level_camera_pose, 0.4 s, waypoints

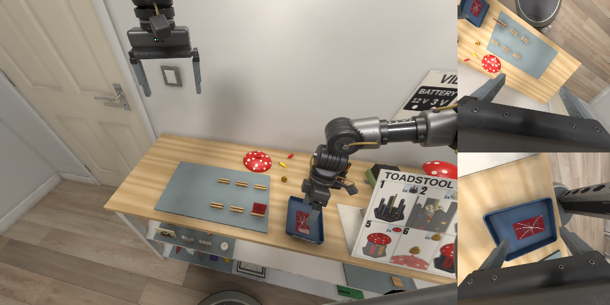R 276 558 283, -10 94 -31, -30 -33 -89, 100. L -135 178 403, 0 100 0, -99 0 -13, 110. Base. Camera 630, 0 70 72, 100 0 0
R569640321490594469470467411100 L466545351500600500401500487110 B500500500

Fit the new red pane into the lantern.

R566626323496599488469487406100
